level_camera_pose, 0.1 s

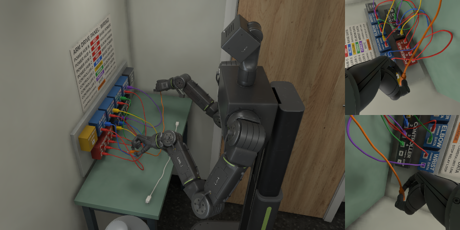R -76 971 1541, -22 59 77, -96 1 -28, 3, tips 16 28 90, 15 49 92, 6 38 53, -8 36 47, -18 35 43. L -176 948 995, -78 50 -37, 43 1 -90, 3, tips 15 -27 90, 15 -48 92, 6 -37 54, -8 -36 49, -18 -35 44. Base. Camera 1975, 0 60 80, 100 0 0
R481743635478559577404501472003t500500500i500500500m500500500r500500500l500500500 L456737499422550463543501410003t500500500i500500500m500500500r500500500l500500500 B500500500

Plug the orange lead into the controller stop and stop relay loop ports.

R470746622465559573410501457000t501508496i501493497 L449733501414545475528501404000t501494498i501506497r500499499l500500499
